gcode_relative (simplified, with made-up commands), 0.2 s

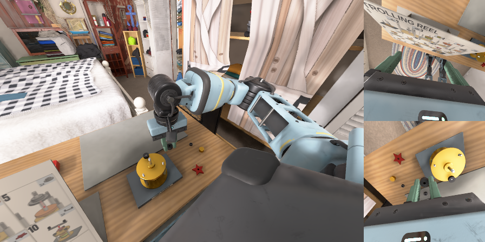R 416 -210 162, 1 0 -100, 28 96 0, 22. L 437 283 337, 0 0 -100, 0 -100 0, 110. Base. Head -42 39. Camera 178 -57 503, 58 -52 -63, -66 -75 0

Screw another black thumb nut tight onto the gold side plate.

T1 G91 G1 X1.1 Y46.2 Z0.3 A-0.2 B0.1 C15.9 S12.3
